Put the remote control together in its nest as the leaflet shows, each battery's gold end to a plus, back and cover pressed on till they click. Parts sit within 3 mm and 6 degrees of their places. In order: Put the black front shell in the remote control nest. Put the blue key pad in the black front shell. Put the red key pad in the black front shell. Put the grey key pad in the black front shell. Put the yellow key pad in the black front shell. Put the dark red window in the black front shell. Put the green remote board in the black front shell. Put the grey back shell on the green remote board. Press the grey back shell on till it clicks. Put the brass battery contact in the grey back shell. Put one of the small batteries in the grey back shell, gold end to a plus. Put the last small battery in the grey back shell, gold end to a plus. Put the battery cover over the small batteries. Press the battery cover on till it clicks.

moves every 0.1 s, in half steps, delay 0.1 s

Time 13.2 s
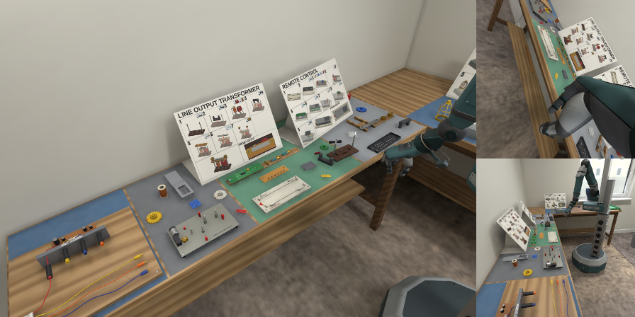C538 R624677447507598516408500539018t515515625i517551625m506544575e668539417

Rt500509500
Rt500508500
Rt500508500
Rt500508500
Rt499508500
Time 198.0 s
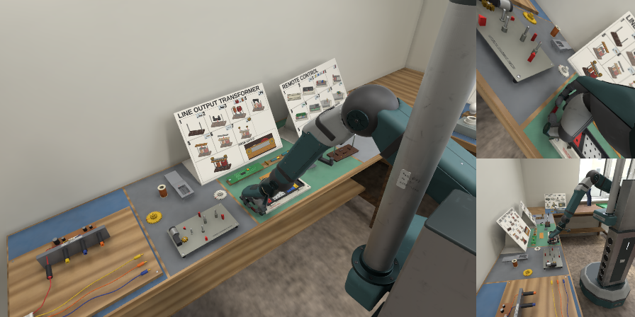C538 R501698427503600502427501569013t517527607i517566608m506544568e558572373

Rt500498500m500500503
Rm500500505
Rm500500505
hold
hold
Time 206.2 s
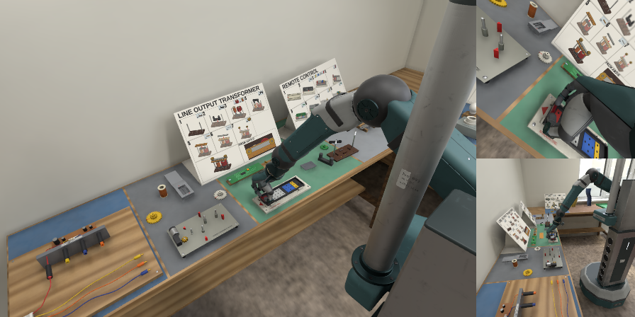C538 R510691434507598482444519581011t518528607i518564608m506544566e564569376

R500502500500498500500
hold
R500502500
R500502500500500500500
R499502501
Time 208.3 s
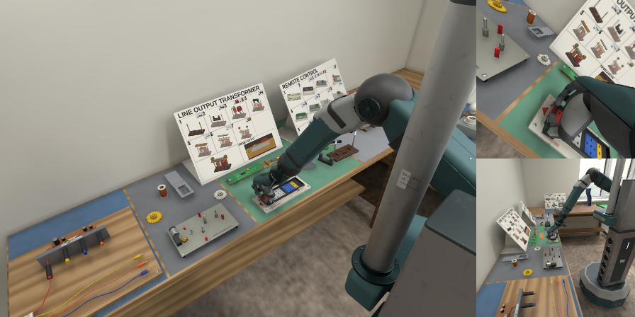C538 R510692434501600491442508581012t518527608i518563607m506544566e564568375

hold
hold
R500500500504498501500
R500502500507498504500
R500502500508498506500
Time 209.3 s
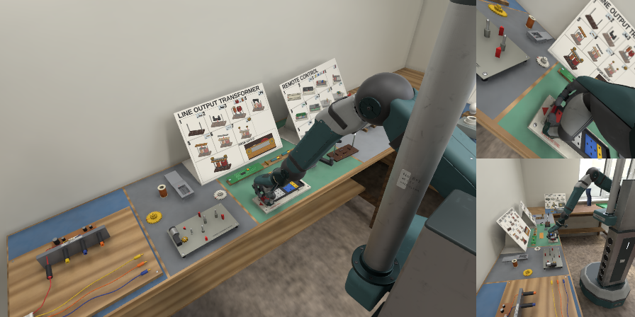C538 R510693434497600497441500581011t518527608i518564608m506544566e564568375

Ri500498499
Rt500501500i500499500
Rt500499500i500501500
Rt500496500i500503500
Rt499495500i499506500
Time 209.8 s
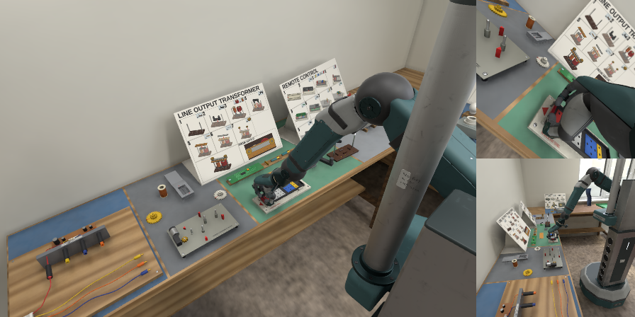C538 R510693434497600497441500581012t518527608i518564608m506544566e564568375

Rt499497500i499506500m500500502
Rt499500499m500500505
Ri500501499m500500506
Rm500500505
Rm500500503
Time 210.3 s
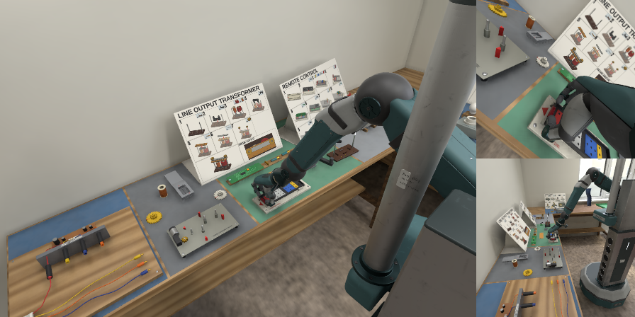C538 R510693434497600497441500581019t517523607i517570608m506543571e564568375

Rm500500502
hold
hold
R500490500
R500478500
R501466499
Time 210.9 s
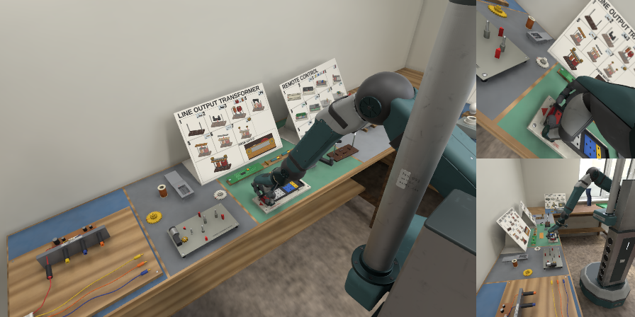C538 R510691434497600497441500581018t517524607i517570607m506543574e564568375

R501464499
R500476500
R500490500
hold
hold
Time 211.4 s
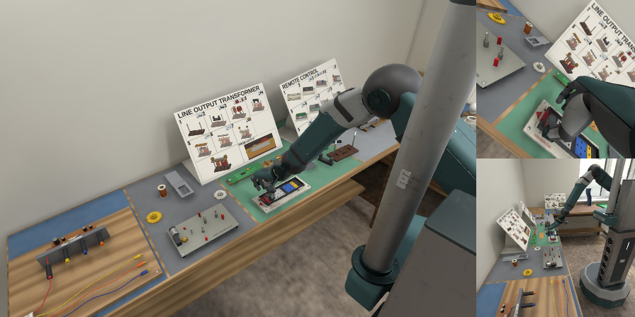C538 R510686434497600497441500581018t517524607i517570607m506543574e566563373

R499478504t501505500i501495501
R493460513
R483458537i500495500
R472470560501500499500i500495500
R465484582501502499500t500501500
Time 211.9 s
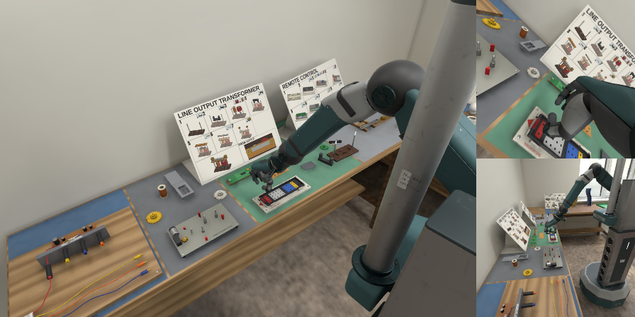C538 R508679439497600498441500581011t518528607i517565608m506543574e567561372

R463490594t500502500
R463494600501504499500
R465500599t500501499i501498499m500500499
R469508594503504500500t500502500i500500499m500500501
R476516587
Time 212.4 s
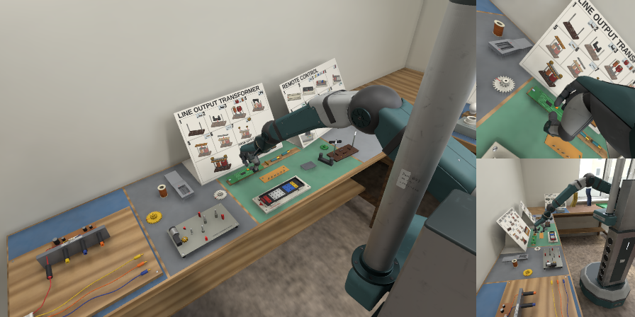C538 R498677463499600498443501582006t518531606i518561608m506543574e564576381

R482528568503502500500t500501500m500500501
R485540545
R491546520
R496544504
R497526497
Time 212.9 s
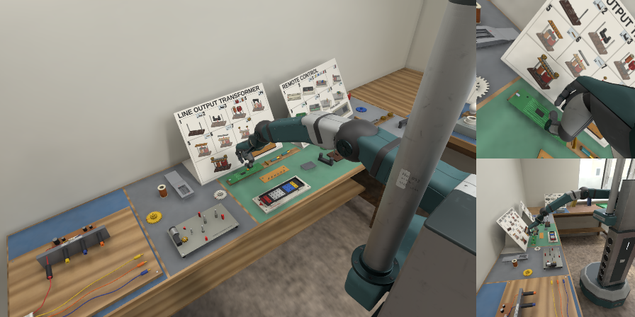C538 R494686475499600499444501583005t518532606i518562607m506543575e562600387

hold
hold
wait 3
R501500499
hold
hold
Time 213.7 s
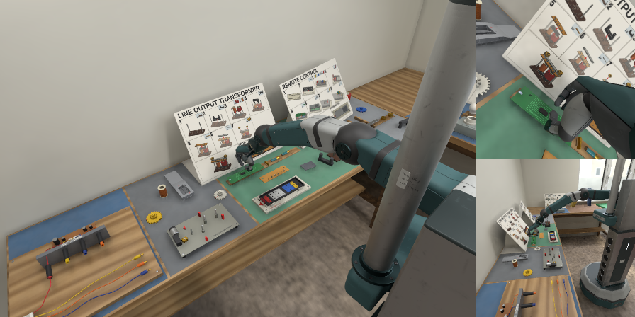C538 R494689475499600499444500583005t518532606i518562607m506543575e562601387

hold
R500512500
R499524499
R499528499
R499524499
R500520500
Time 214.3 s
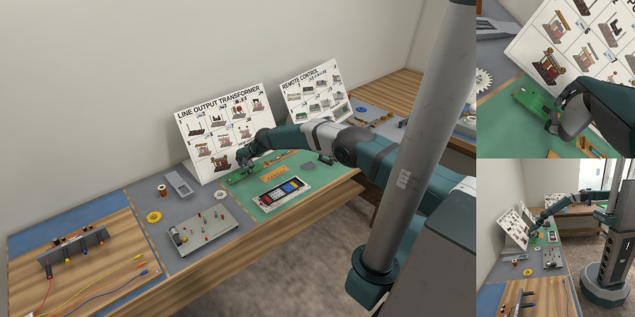C538 R494692475499600499444500583005t518532606i518562607m506543575e561605388

R500520500499502501500
hold
R500502500500500500500
hold
hold
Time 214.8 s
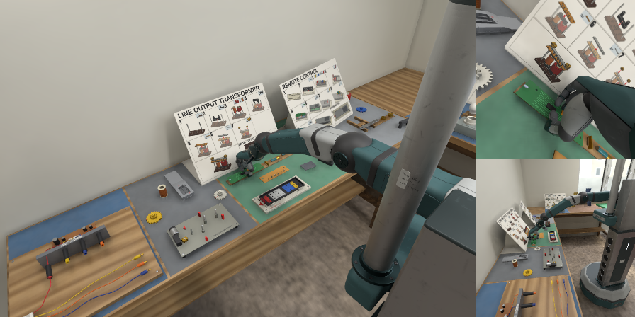C538 R494696475498600499445500583005t518532606i518562607m506543575e561608388

Rt500505500i500496500
hold
Ri501496500
Rt500497500i501495500
hold
Rt500499499i500500499m500500499
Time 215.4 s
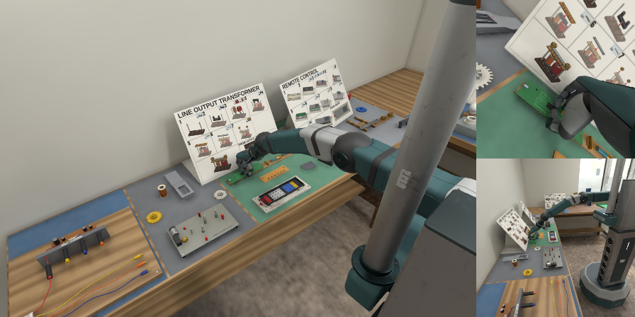C538 R494696475498600499444500583000t518536606i519557608m506543575e561608388

Rt500503498i500499498m500500497
Rt500505498i500498498
Rm500500497
Rm500500497
R500496500m500500497
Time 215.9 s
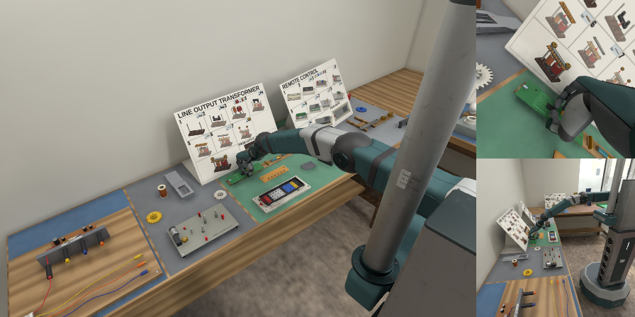C538 R494696475498600499444500583000t517535606i519556607m506543571e561608388

R500490500i501496499m500500497
R500482500m500500497
R500474500
R500466500t501505498m500500497
R501460499
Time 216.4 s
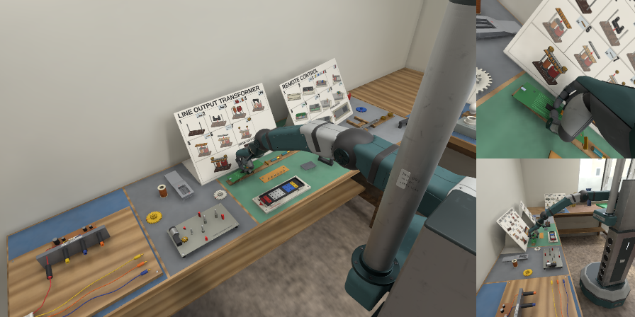C538 R494692475498600499444500583000t517535606i519556608m507544567e561606388

R504454496i500496498m500500497
R509450492
R521452479
R534460464m500502499
R549474450
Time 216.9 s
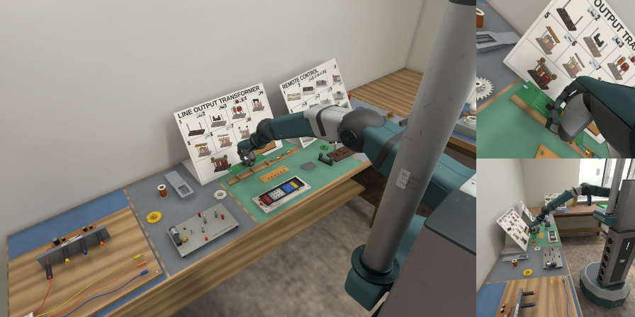C538 R497681472498600499445500583000t518535606i519556608m507544563e563592386

R557486438
R562492431499500499500
R566492427
R567494426500500497500
R566494430
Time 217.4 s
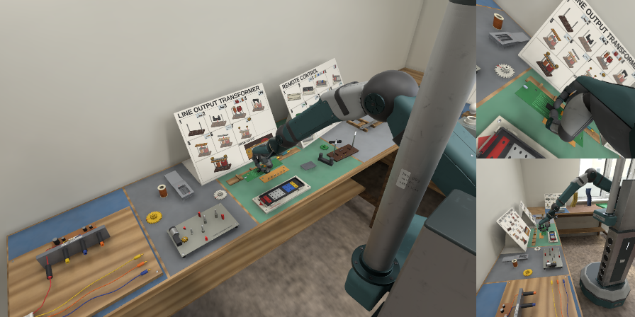C538 R512677455499600500445499583001t518535606i519556608m507545563e569569379

R560496436
R554496444499502499500
R533498465
hold
hold
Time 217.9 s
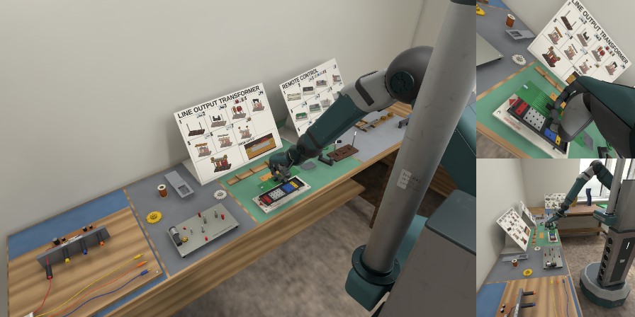C538 R524676442499600500445499584001t518535606i519556608m507545563e575556373

hold
B501500500
B510500500
B523500500
B534500500
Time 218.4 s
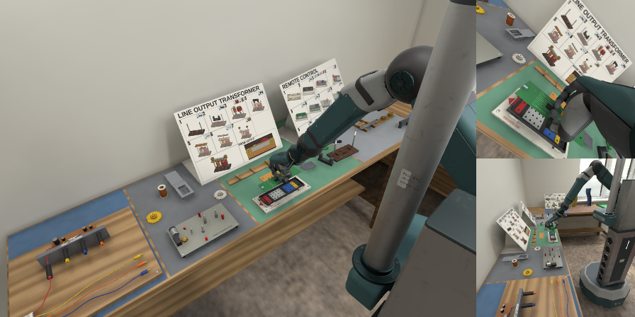C538 R525676443500600500445500584001t518535606i519556608m507545563e576556374

B534500500
B522500500
R497500497
hold
hold
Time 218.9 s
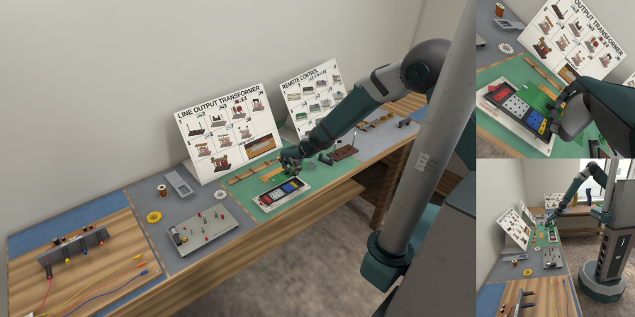C538 R534676450500600500445500584001t518535606i519556608m507545563e585556382

hold
hold
hold
R485516487501500504500
R472534477503500509500
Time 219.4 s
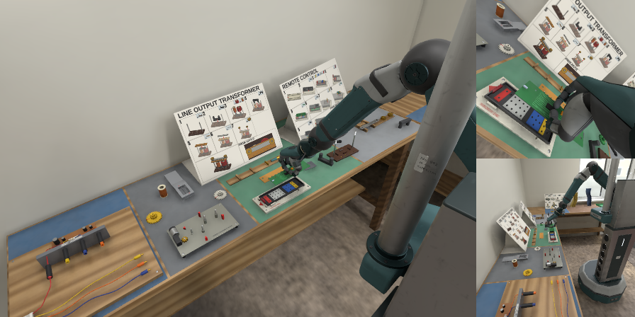C538 R534676450499600500445500584001t518535606i519556608m507545563e585556381

R473552476503498506500
R482558484503498503500t500504499i501495497
R489554491
R493542493
R496522496500500500500
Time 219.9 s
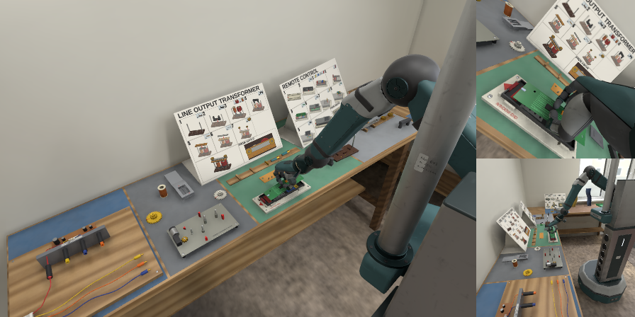C538 R529690446496600501444497583001t517535607i519555607m507545563e580564384

R499506499
Rt500504498i500498500
hold
Rt500503501i500499502m500498512
Rt500503501
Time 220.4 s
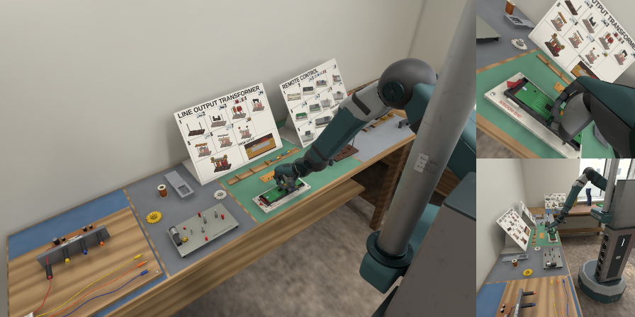C538 R529691446496600501444496583000t517539605i519551606m507545563e578566385

Rt500504501
Rt500502499m499500502
Rt501504497i501496498m500500498
Rt501505496i501495497m500500497
Rt501505497m500500497
Rm500500497
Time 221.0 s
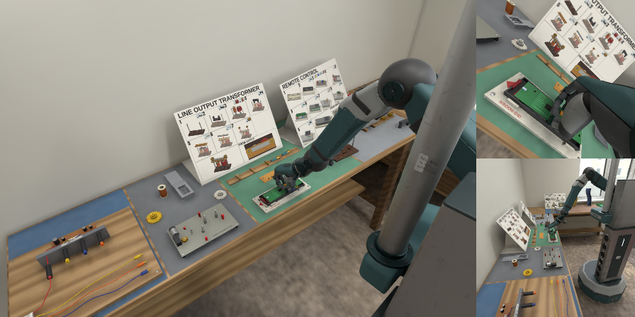C538 R529691446496600501444496583000t517541606i520551607m506543571e578566385

Rt501504498m500500497
Rm500500497
Rm500500497
Rm500500497
R499500501499496496500t501502499i500499499m500499500
R496498501497492491500t500497500i499505500m500500505
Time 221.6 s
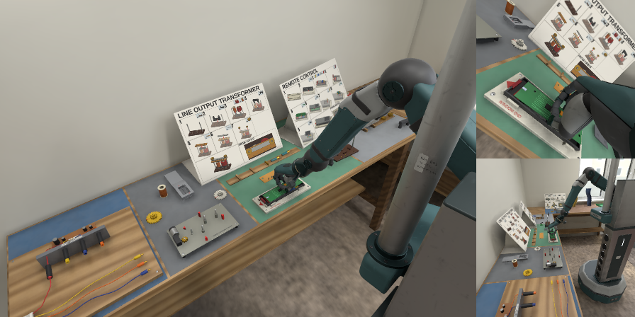C538 R529691446496600501444497583000t517541606i520551607m506543566e578566385

Rt500493501i498509500m500500506
R499500501t500493501i499508500m500500502
R500504500t500495500m500500502
Rm500500502
R500504500
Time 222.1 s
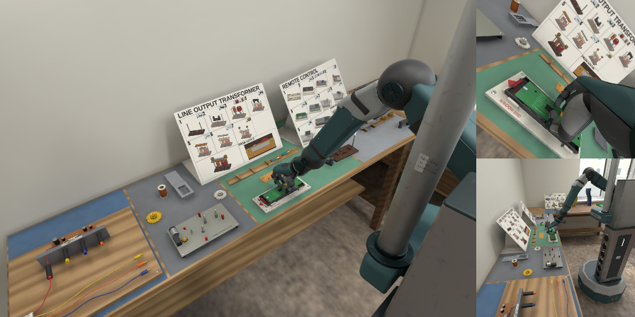C538 R528692446499600500441500581003t517533607i518560607m506543572e578566385

R500504500m500501502
R500504500
hold
hold
hold
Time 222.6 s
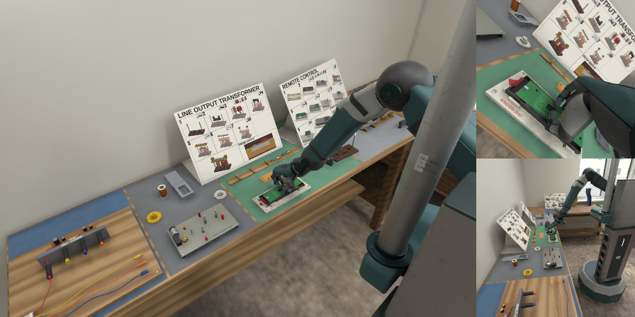C538 R528693446499600500441500581004t517533607i518561607m506544574e578567386

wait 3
R503502500
hold
hold
R501500499
Ri499501501
hold
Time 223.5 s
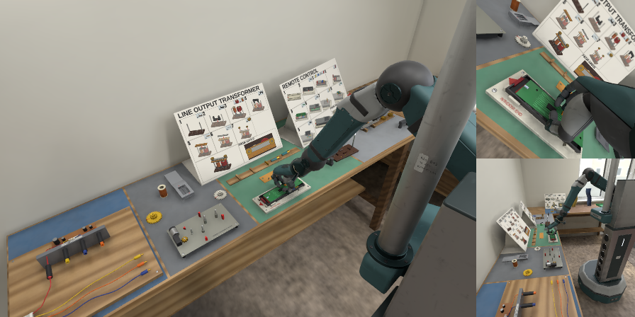C538 R528693446499600500442500581005t517533607i518561607m507544574e578567386

Rt500505500i500496501
hold
Ri501495500
Rt500498500i500495500
Rt500498499i500499499
Rt501501498i501498498m500500499
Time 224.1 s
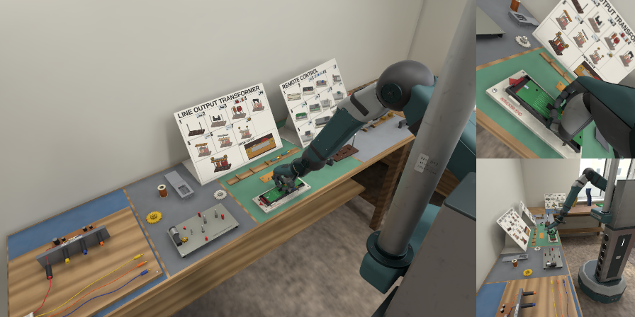C538 R528692446499600500442499581000t517535607i518556608m507544574e578567386

Rt501504497i501498498m500500497
Ri500497498
Ri500496498m500500497
Rt500504499m500500497
Rm500500497
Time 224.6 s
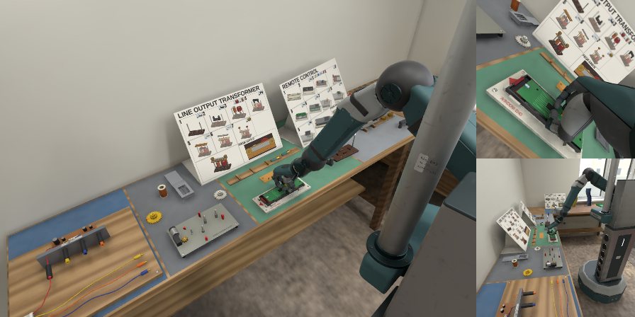C538 R528693446499600500442500581000t518535606i519556607m507544571e578567386

R500498500m500500497
R501498499
R500496497t500504498m500500497
hold
R497496497500502503500m500500497
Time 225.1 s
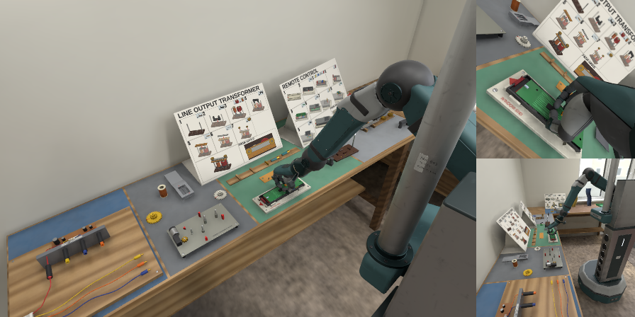C538 R528692446499600500442500581000t518535606i519556607m507544567e578567386

R496498496500504506500
R497500494500506506500
R499500496m500501499
hold
hold
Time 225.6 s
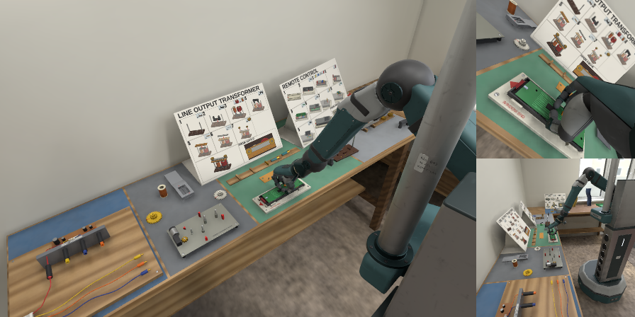C538 R528692445496600500444498583000t518535606i519556607m507544563e578566385

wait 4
R499502501500500500500
hold
R497504500
R499504499
R499506499
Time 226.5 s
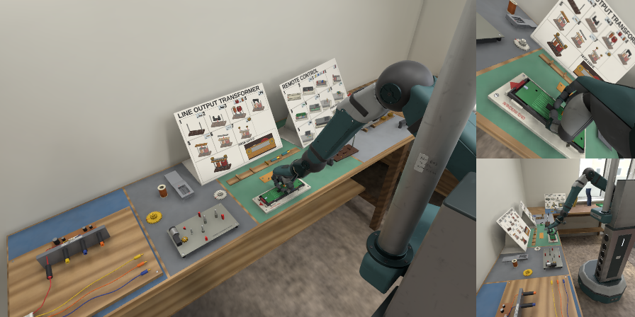C538 R527693445496600500444498583001t518535606i519556607m507545563e578567385

hold
R500504500
R500504500
R501504499
hold
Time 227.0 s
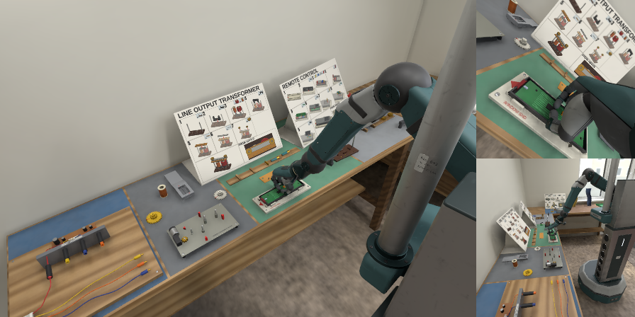C538 R527694445496600500444498583000t518535606i519555607m507545563e577568386

hold
R500504500499500499500
hold
hold
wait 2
R500506500
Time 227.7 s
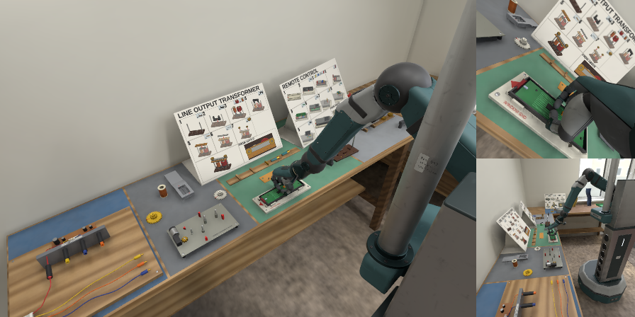C538 R527694445496600500444498583000t518535606i519555607m507545563e577568386

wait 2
Rt500503499i500498500
Rt500501500i500501500
Rt500498500i500503500
Rt500495502i499505500
Rt500495500
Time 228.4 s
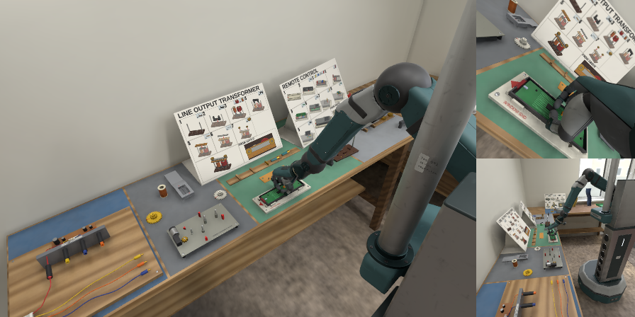C538 R527694445496600500444498583001t518534606i519556607m507545563e577568386

hold
hold
Rt500496501i499503501
Rt500496502
Rt500496502
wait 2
R503500497t500498501m499499511
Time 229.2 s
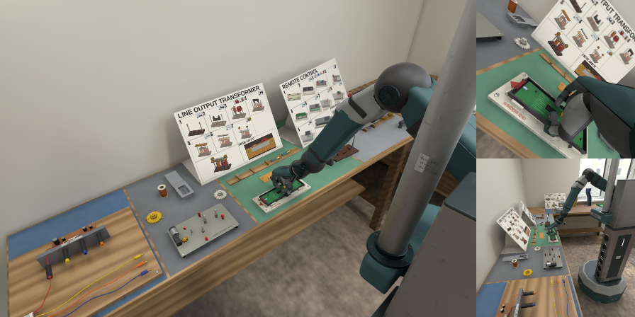C538 R527694445496600499444498583007t517530605i518560607m507545563e577568386

R503490497t500501500i500499500m500499509
R501478499t500503499m500500503
R500466500m500500497
R500468500t500500501i499503501m500500502
Rm500500502
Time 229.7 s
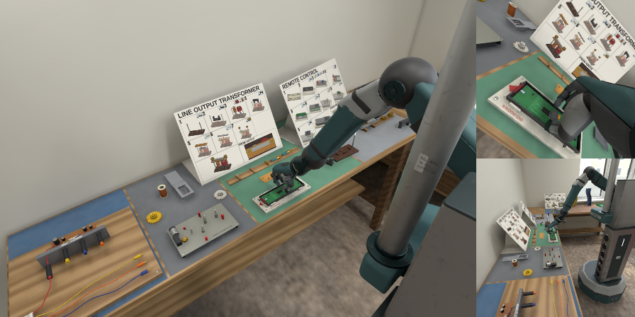C538 R527689445496600499444498583004t517533605i518559607m506544569e578565384

R500496500m500500502
Rm500500502
hold
Rm500500502
hold
R501486499
R503466500
R517452506500506503500
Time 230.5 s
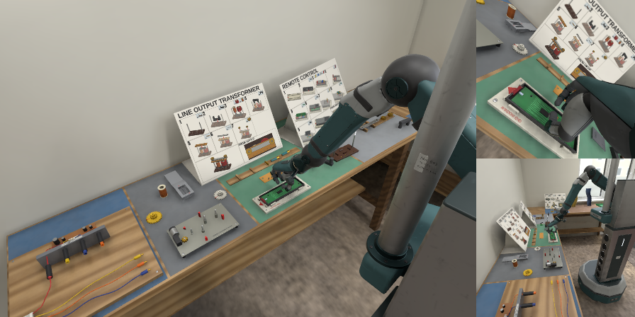C538 R527687445496600499444499583007t517531607i518563608m507543574e579563383

R541454513500516508500
R565466518498526513500
R579476521497530514500
R586482519497532514500
R587486518498532516500
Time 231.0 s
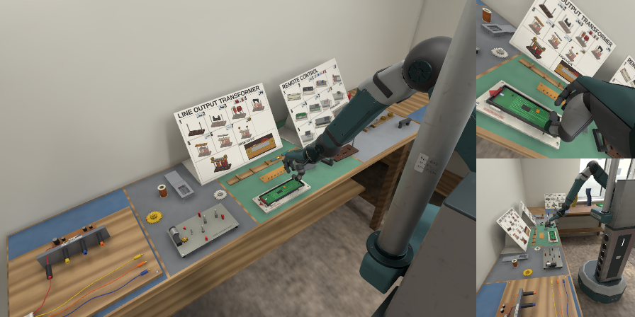C538 R538677448489599500458495591007t517531607i518563608m507543574e587554381

R586488517500532517500
R586490514500532517500
R586490511501532516500
R589490508501532516500
R586488505501532516500
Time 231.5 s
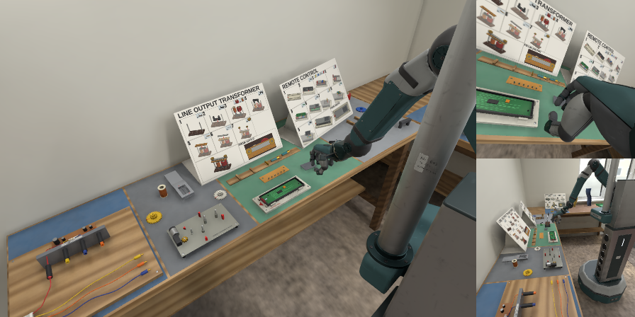C538 R559674452475597505487491599007t517531607i518563608m507543574e597550381

R583490502501532516500
R578490500501530516500
R569490499501526513500
R551492498501518510500
R527496499501510504500
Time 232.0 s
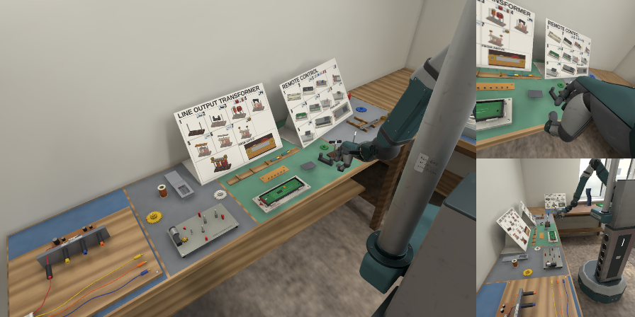C538 R579671452464592515515490598007t517531607i518563608m507543574e606546380

hold
hold
hold
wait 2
Rt501497504i499504506
Rt500486514i497517515
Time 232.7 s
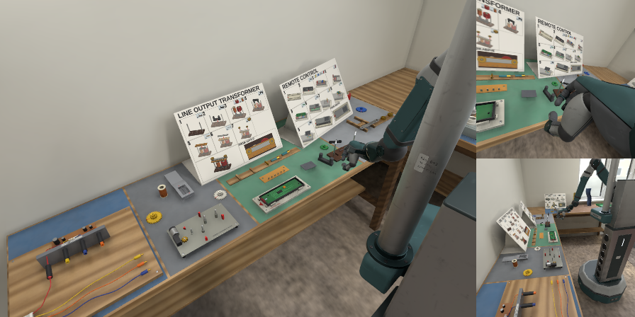C538 R582670452463591517520490598007t517531607i518563608m507543574e608546380

Rt502470517i496532515
Rt500464511i499535507
hold
Rt497485499
Rt497494499i501503500
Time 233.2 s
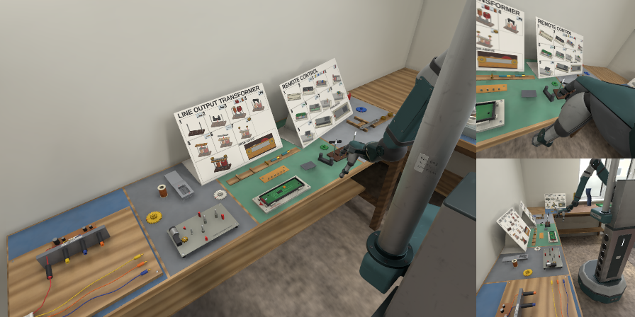C538 R582670452463591517520490598067t518492624i515604624m507544574e608546380

Rt498497499
hold
B500500499
B500500492
B500500480
